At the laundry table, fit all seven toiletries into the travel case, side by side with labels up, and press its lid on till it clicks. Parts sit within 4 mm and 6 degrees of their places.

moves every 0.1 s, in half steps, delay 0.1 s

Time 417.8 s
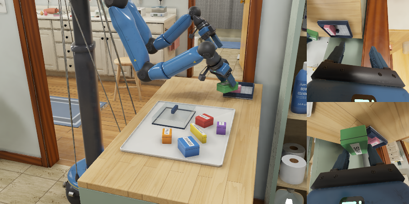C523 R586626610554577535445500583052e490614622 L586605690554577465555500584070e495609731

R525498573501464498500
R525498575500464500500
R529498577500464500500
R529498580500464500500
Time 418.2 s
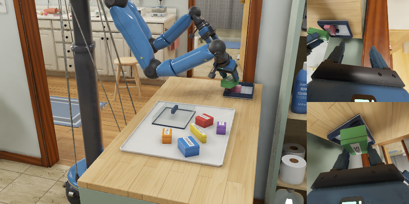C523 R592626628540576550422500562052e499610624 L586605690554577465555500584070e495609731

R528498582500466500500
R529498580500468500500
R523502563500476500500
R515506541500486500500
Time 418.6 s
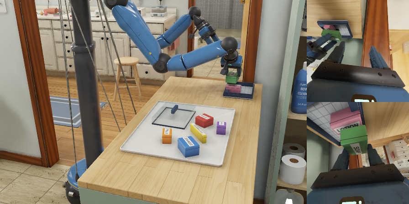C523 R599626646525577559408500539052e509604627 L586605690554577465555500584070e495609731

R507504520501494498500
hold
R498498499500500500500
hold
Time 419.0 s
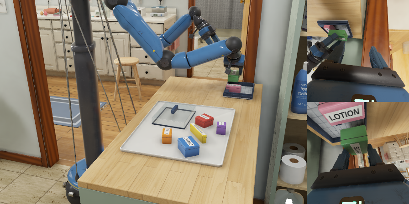C523 R601627652521576561405500533052e512602629 L586605690554577465555500584070e495609731

hold
R498504499
R498510499
R498512499
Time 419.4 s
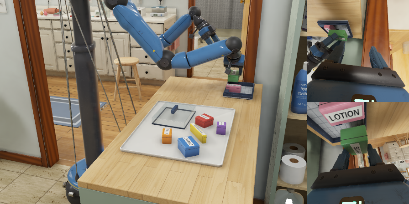C523 R601628652521576561405500533052e512602629 L586605690554577465555500584070e495609731

R498512499
R499518497
R499524497
R498522499
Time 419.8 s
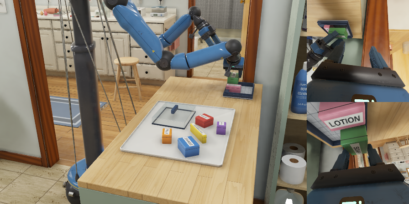C523 R601631652521576561405500533052e512603629 L586605690554577465555500584070e495609731

R498516499
R498516499
R498518499
R500516500
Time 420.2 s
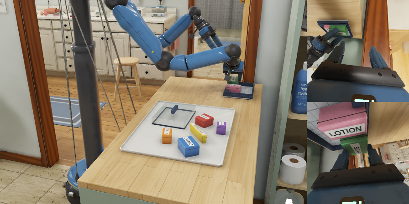C523 R601636652521576561405500533052e511604629 L586605690554577465555500584070e495609731

R500512500
R497508501
R497504501
hold
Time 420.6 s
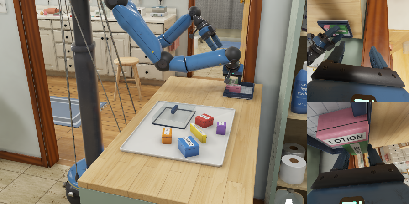C523 R601639652521576561405500533052e510604629 L586605690554577465555500584070e495609731

hold
hold
R500500500500500500514
R500500500500500500506
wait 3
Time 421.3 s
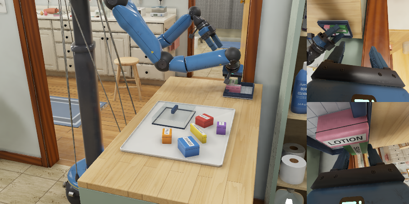C523 R601639652521576561405500533054e510604629 L586605690554577465555500584070e495609731

hold
R500488500
R500468500
R490450489
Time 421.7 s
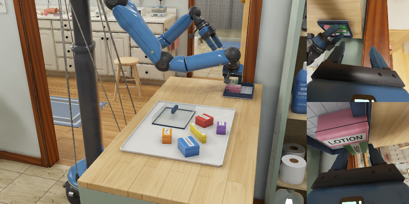C523 R601638652521576561405500533058e510604629 L586605690554577465555500584070e495609731

R478440471500504500504
R463452448500510500500
R447478429502514501500
R438496417502518501503
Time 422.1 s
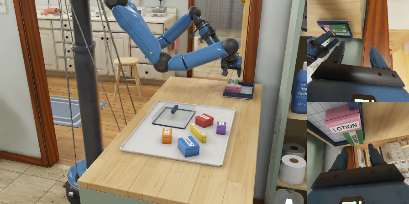C523 R596627645524577560407501536058e508605627 L586605690554577465555500584070e495609731

R437502414500522500500
R440502413499522502500
R440500413499524502500
R440500413500526500500
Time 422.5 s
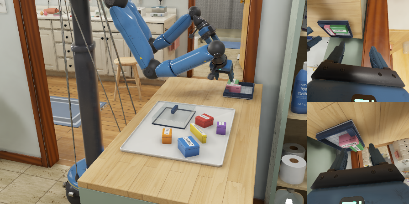C523 R583627626533577555414500550061e495612622 L586605690554577465555500584070e495609731

R439502415500526500500
R440502413502526501503
R439502411502526501500
R438502412499528502504
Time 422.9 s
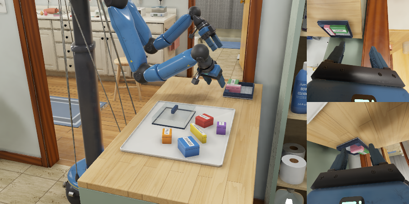C523 R569627607543576548426500567061e484616620 L586605690554577465555500584070e495609731

R440500413499528502500
R440500413500528500500
R439500411500530500500
R439500411500530500500
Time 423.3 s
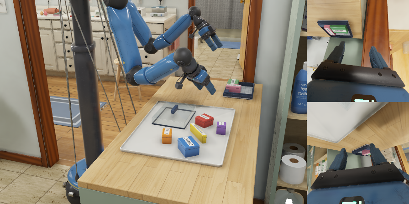C523 R556627588552576538442500581065e476617618 L586605690554577465555500584070e495609731

R438500412499528502500
R438502412499528502503
R439500411498530499500
R439500411498528499504
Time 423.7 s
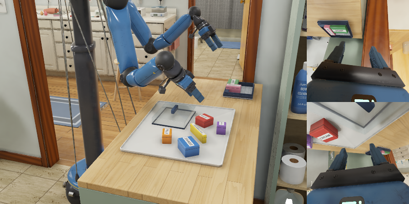C523 R542627568559576526461499592065e471618615 L586605690554577465555500584070e495609731

R439500411499528502500
R436500411499526502506
R436500411500526500500
R438500412500524500500
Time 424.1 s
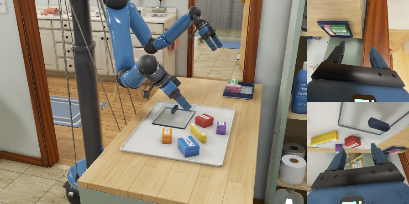C523 R528627548563576512481500598071e467617609 L586605690554577465555500584070e495609731

R436500411499524502500
R438500412499522502500
R442502417500520500500
R457506431500516500505
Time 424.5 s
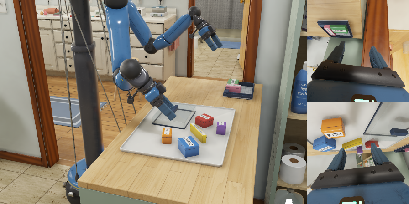C523 R516627531565576502497500600071e463613600 L586605690554577465555500584070e495609731

R482512452499510502500
R497512473499506502500
hold
R500500500498500499505
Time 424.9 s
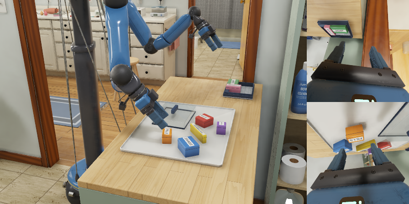C523 R508629517564576496508499600071e462611595 L586604690554577465555500584070e495609731

R502498501498500499497
R500500500
hold
hold
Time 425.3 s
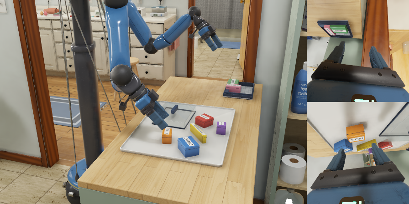C523 R508629517565576495508500600073e462611595 L586605690554577465555500584070e495609731

hold
R504512500
R509524501
R513530501500502500500
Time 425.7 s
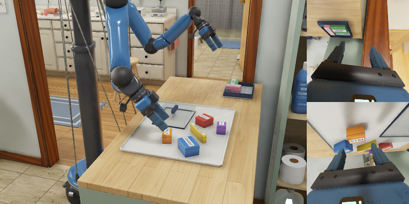C523 R509631517565576495508500600073e462611595 L586605690554577465555500584070e495609731

R514530499
R512528500
R507522500
R504514500
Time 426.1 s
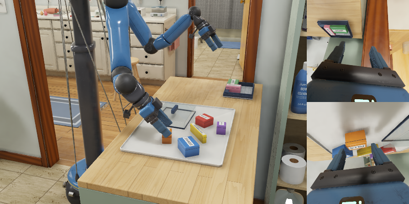C523 R512637517564576494509500600073e463612597 L586605690554577465555500584070e495609731

hold
hold
R500498500500500500462
hold
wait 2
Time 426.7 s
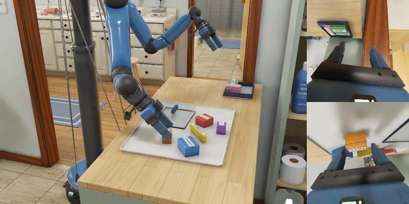C523 R512639517564576494509500600073e463612597 L586605690554577465555500584070e495609731

hold
hold
R500496500
R499478502500496500500
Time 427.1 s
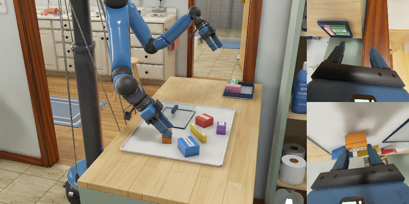C523 R512639517564576494509500600052e463612597 L586605690554577465555500584070e495609731

R501458505500492500500
R515442518500488500500
R530436536500482500500
R546456560500478500500
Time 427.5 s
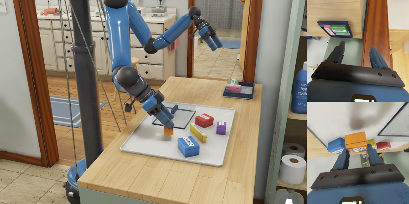C523 R515629520565576499501500600052e463611595 L586604690554577465555500584070e495609731

R561480578502476501500
R567494584502474501500
R567498584500472500500
R566500585501470498500
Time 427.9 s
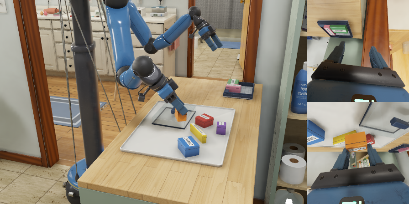C523 R528624536563577511483500598052e468612599 L586605690554577465555500584070e495609731

R566500585501470498500
R564500584501470498500
R564500584500468500500
R564498584500468500500
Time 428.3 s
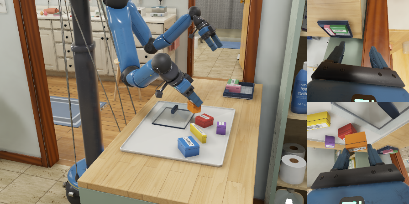C523 R543625555559577525460500592052e473614604 L586604690554577465555500584070e495609731

R564498584501468498500
R564498584501468498500
R562498583500470500500
R562500583500470500500
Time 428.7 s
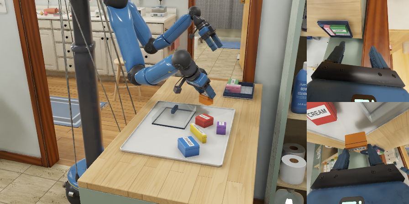C523 R557625574551577539439500579052e480613607 L586605690554577465555500584070e495609731

R562500583500468500500
R563498582500470500500
R563498582500472500500
R562498583501472498500
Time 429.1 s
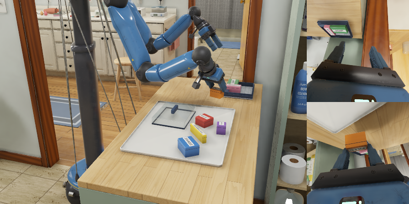C523 R571625593540577550422500563052e489611610 L586605690554577465555500584070e495609731

R561498582501472498500
R562498580500474500500
R563498579500476500500
R561498578501478498500
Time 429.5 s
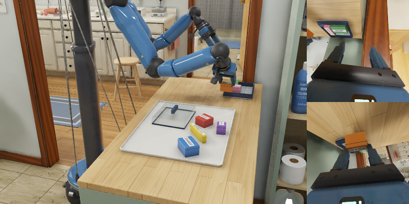C523 R585625611529577557411500545052e501607613 L586605690554577465555500584070e495609731

R556500570501482498500
R540504554500488500500
R526506534500492500500
R512504514
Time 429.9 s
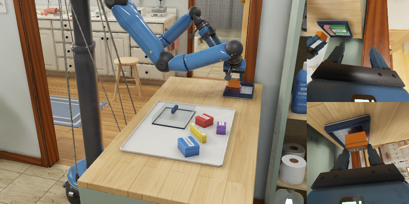C523 R596626625521577561406499533052e511601617 L586605690554577465555500584070e495609731

R503500502
hold
hold
hold
hold
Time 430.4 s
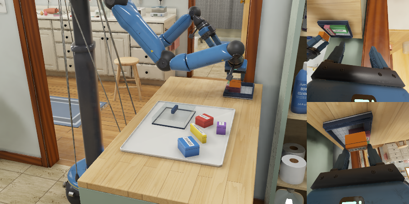C523 R597626626521576561405500532052e512600618 L586605690554577465555500584070e495609731

R499504502
R501510503
R501512503
R499514502
R500518504
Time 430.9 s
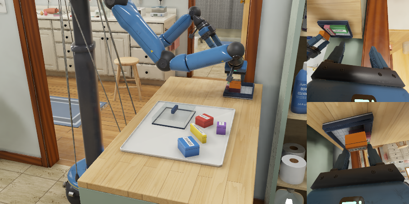C523 R598628627521576561405500532052e512600618 L586605690554577465555500584070e495609731

R501522505
R501522505
R499518502
R499518502
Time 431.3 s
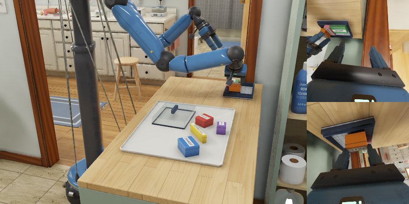C523 R598632628521576561405500532052e511601619 L586605690554577465555500584070e495609731

R497518501
R496516502
R497512501
R497508501
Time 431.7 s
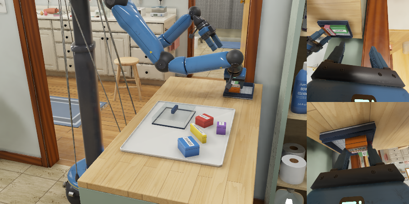C523 R597637628521576561405500532052e511602619 L586605690554577465555500584070e495609731

R498504499
hold
hold
hold
hold
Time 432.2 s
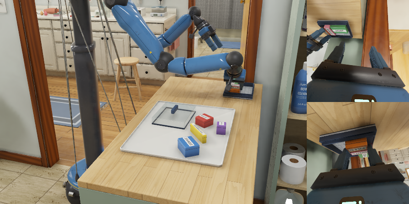C523 R597638628521576561405500533052e510602619 L586605690554577465555500584070e495609731

hold
R497498501
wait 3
R499498502500500500514
R499498502500500500507
hold
hold
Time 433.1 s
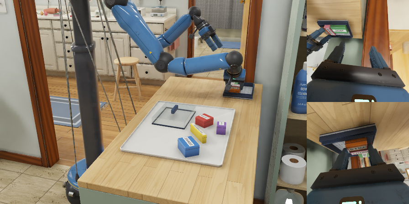C523 R597638628521576561405500533063e510602619 L586605690554577465555500584070e495609731

R500488500
R501470498
R494456490500504500500
R482450475500510500500
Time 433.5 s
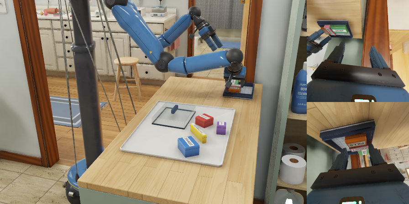C523 R597633628521576561406500533059e510602619 L586605690554577465555500584070e495609731

R473458463500520500500
R469480454500528500505
R468496451502532501503
R470500452503536499500
